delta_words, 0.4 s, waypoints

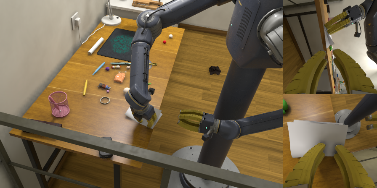R 73 941 838, 21 93 31, 83 0 -55, 28. L 230 930 858, -95 4 31, -4 -100 1, 20. Camera 953, 4 68 74, 100 -5 0

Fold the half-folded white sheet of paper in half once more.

R left 16 down 9 near 6 tipnear 10 ccw 14 tipleft 5 close 3 L left 1 cw 1 close 1
